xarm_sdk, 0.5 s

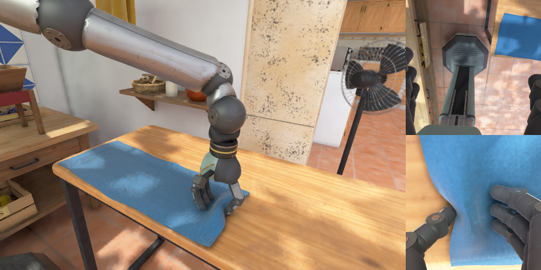R 402 -752 789, 0 4 -100, 1 100 4, 39, tips 0 -29 145, 23 28 146, 0 28 146, -23 29 146. L 482 -63 1307, 0 0 -100, 0 -100 0, 126, tips 0 76 145, 23 -74 147, 0 -74 147, -23 -74 147. Camera 18 -933 1154, 79 47 -39, 52 -86 2
right.set_servo_cartesian([402.3, -751.8, 789.3, 177.8, 0.0, 179.4])
right.set_gripper_position(265)
right.move_thumb(0.0, -29.1, 144.9)
right.move_index(23.0, 28.2, 146.4)
right.move_middle(0.0, 27.9, 146.5)
right.move_ring(-23.0, 28.9, 146.4)
left.set_servo_cartesian([481.5, -62.7, 1306.9, -179.9, 0.1, -0.1])
left.set_gripper_position(850)
left.move_thumb(0.0, 75.7, 144.9)
left.move_index(23.0, -74.0, 146.6)
left.move_middle(0.0, -74.0, 146.6)
left.move_ring(-23.0, -74.0, 146.6)

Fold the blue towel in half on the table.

right.set_servo_cartesian([402.0, -754.0, 786.3, 178.3, -0.2, 179.4])
right.set_gripper_position(32)
right.move_thumb(0.0, -8.7, 139.4)
right.move_index(23.0, 15.4, 144.3)
right.move_middle(0.0, 15.3, 143.3)
right.move_ring(-23.0, 15.9, 144.3)
left.set_servo_cartesian([481.9, -63.8, 1306.8, -179.9, 0.1, -0.1])
